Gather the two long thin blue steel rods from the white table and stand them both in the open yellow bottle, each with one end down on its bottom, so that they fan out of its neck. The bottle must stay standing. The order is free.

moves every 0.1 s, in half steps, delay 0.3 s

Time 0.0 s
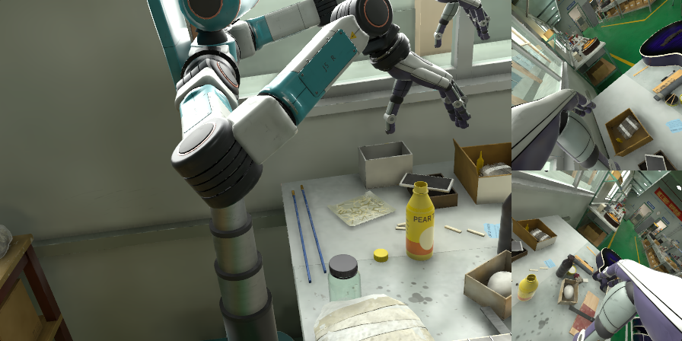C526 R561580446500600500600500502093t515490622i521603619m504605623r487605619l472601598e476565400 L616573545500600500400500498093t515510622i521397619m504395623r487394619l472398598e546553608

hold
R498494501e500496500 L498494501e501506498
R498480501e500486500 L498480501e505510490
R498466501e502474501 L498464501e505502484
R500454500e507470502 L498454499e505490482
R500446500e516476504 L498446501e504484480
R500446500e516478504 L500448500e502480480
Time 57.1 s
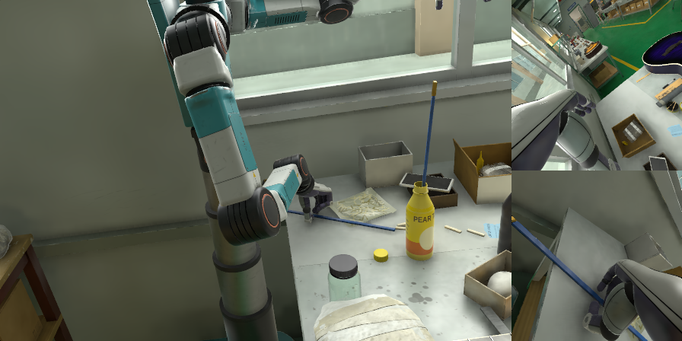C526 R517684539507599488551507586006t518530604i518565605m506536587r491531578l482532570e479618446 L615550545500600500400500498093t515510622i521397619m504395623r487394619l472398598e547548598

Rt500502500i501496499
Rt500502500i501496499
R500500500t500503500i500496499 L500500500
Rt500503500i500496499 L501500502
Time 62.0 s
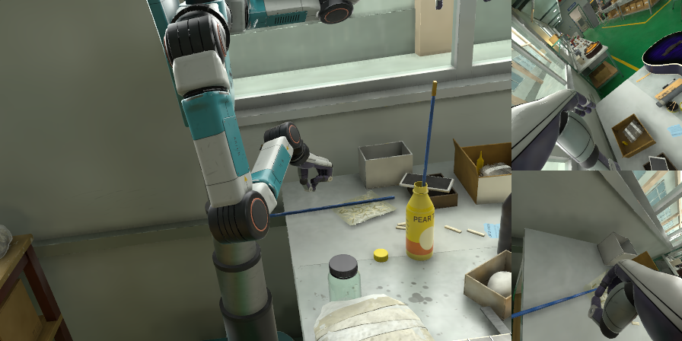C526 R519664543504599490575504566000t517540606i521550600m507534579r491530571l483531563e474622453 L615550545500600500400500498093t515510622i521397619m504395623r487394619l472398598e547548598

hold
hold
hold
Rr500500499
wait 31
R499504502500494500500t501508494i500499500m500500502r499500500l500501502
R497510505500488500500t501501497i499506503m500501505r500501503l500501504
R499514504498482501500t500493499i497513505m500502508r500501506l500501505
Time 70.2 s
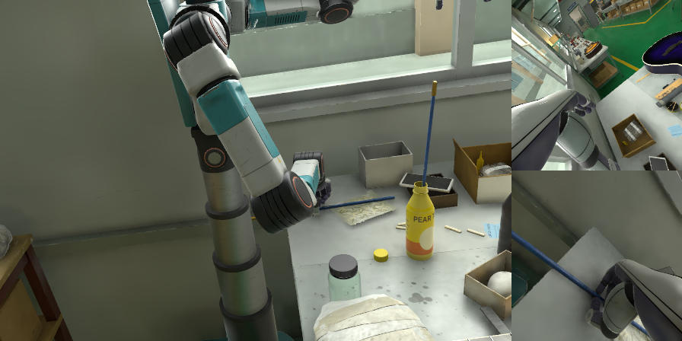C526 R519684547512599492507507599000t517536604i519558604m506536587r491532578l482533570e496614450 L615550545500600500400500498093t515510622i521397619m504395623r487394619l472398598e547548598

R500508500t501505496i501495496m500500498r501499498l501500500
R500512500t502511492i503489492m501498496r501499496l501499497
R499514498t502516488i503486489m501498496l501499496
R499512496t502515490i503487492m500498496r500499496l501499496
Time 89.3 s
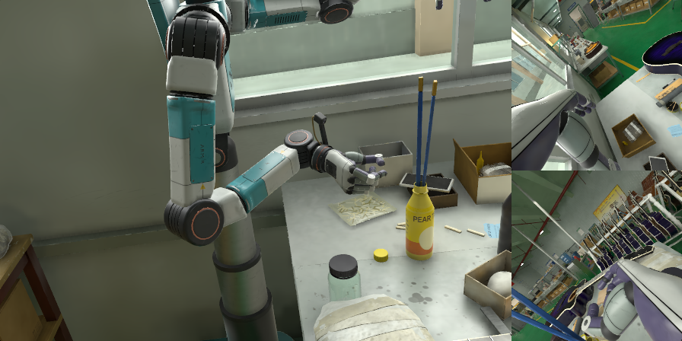C526 R553619478598511484484504401012t517526604i518570605m506536586r492532578l482532570e449624461 L615550545500600500400500498093t515510622i521397619m504395623r487394619l472398598e547548598

hold
hold
hold
hold
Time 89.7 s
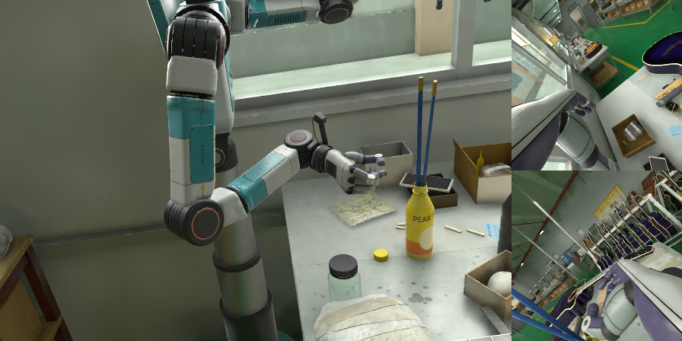C526 R553619478598511484484504401012t517526604i518570605m506536586r492532578l482532570e449624461 L615550545500600500400500498093t515510622i521397619m504395623r487394619l472398598e547548598

done
